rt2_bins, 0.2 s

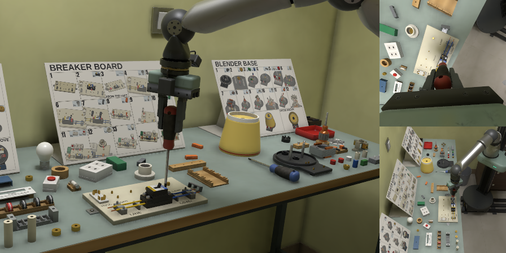R 699 44 198, 0 1 -100, -93 37 0, 33. Camera 601 1122 500, 5 -96 -27, -99 -7 9

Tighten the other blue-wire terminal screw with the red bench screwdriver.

0 128 130 128 126 128 100 254
